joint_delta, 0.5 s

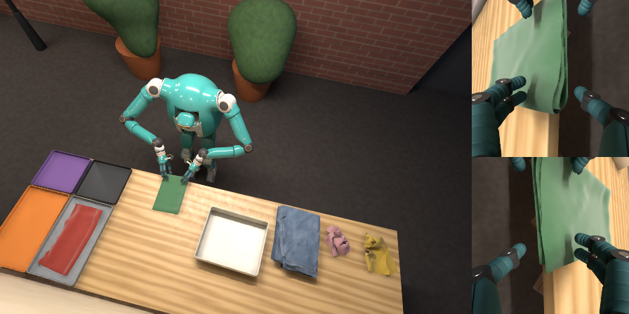R joints 36 46 -57 119 -164 53 -110, 441 -64 809, 60 43 -67, 74 1 67, 66, tips 0 -42 145, 12 41 147, -12 41 147. L joints 34 44 -55 119 -164 55 -112, 441 62 811, 61 -42 -68, -74 0 -67, 65, tips 0 42 146, 12 -41 147, -12 -41 147. Torso joints 486. Base. Camera 1099 491 2483, -48 -7 -87, -23 97 5

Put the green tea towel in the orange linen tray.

R528494498451531472485501t500500500i500500500m500500500 L529494500450530473485501t500500500m500499500 B500500500
